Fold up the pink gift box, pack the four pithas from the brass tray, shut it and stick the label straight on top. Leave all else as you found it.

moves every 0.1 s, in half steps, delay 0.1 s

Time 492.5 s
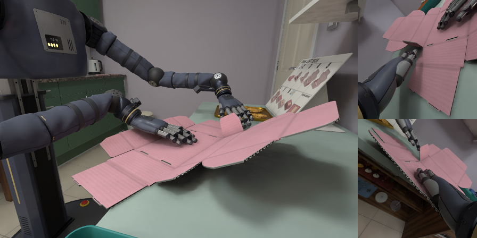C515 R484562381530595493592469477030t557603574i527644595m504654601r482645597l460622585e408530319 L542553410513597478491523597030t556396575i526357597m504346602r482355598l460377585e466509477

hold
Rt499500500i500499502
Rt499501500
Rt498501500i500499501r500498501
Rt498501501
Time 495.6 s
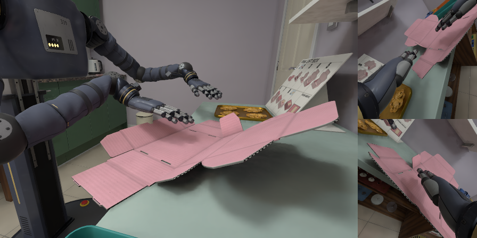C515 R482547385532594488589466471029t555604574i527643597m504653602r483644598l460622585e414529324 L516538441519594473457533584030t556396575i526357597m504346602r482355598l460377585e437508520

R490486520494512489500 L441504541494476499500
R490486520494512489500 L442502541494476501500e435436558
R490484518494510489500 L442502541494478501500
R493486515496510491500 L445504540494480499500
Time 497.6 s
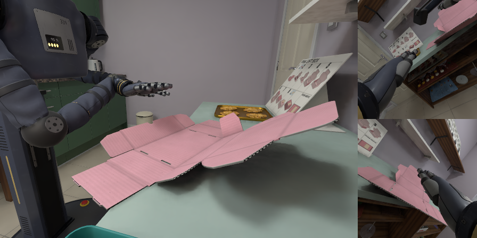C515 R475532400553575459559433454030t555604574i527643597m504653602r483644598l460622585e411536358 L461545469548587485418550527030t556396575i526357597m504346602r483355598l460377585e344503507

hold
R500500500t503498501i500498501
Rt519481512i498490510m500493506r500498502
Rt522453530i496478519m500479516r501490510l502498504
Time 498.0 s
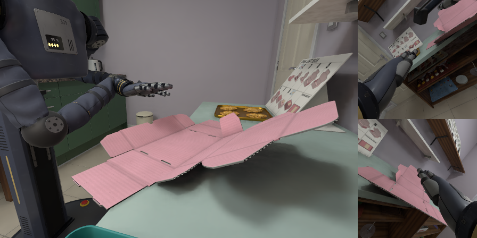C515 R475532400553575459559433454030t557603575i526642598m504653602r483644598l460622585e411536358 L461546469548587485418550527030t556396575i526357597m504346602r483355598l460377585e344503507

Rt500424544i495469523m500467519r503480517l505493509
Rt456410540i497477515m500464516r504473518l509486514
Rt445428522i498485508r503481511l509485513
Rt458458504i499491503m500486503r502482508l506490508
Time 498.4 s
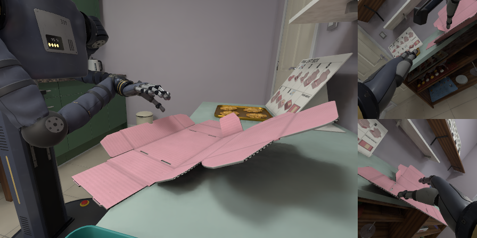C515 R475532400553575459559433454081t550517624i522611622m504616624r486620616l467613596e411536358 L461546469548587485418550527030t556396575i526357597m504346602r483355598l460377585e344503507

Rt482481497l503494504
Rt490493498
R502502498t493505500i500496500m500494500r500492501l501496502
R505510497498500500500t495504501r500494500l501496502
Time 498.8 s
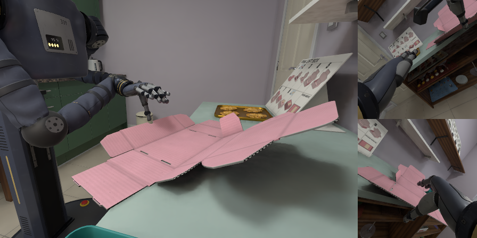C515 R475532400553575459559433454096t518489623i521601626m504607625r487607622l472602604e411536358 L461546469548587485418550527030t556396575i526357597m504346602r483355598l460377585e344503507

R508518491498500498500t498506500m500494500l500495502
R511526488498500498500t499505500m500494500r500496500l500495502
R513528486498500498500m500494500r500496500l500495502
R511526486498500498500t500505500m500494500r500496500l500494501
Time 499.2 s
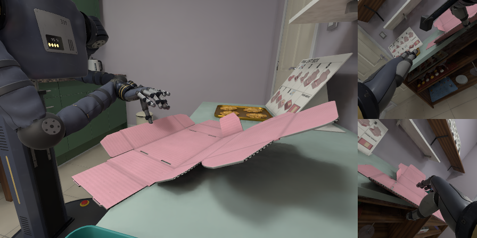C515 R477537398553573458558432455085t515497624i520595627m504598625r487600622l473592608e410537356 L461546469548587485418550527030t556396575i526357597m504346602r483355598l460377585e344503507

R507520487498500498500t500505500i501509498m500494500r500496500l499495501
R506514493t500505500m500494500r500496500l499498500
R505510497t500505500m500495500r500496500l499501499
Rt500505500m500495500r500496500l499503498
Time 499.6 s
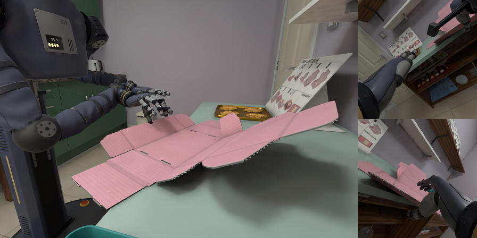C515 R479541396554572457557431456078t515503624i521601626m504591625r487595622l473583611e409538354 L461546469548587485418550527030t556396575i526357597m504346602r483355598l460377585e344503507

Rt500505500i500502499m500495500r500496500l499503498
Rt500505500m500495500r500496500l499506498
Rt500504500m500495500r500496500l499508498
Rt500504500m500495500r500496500
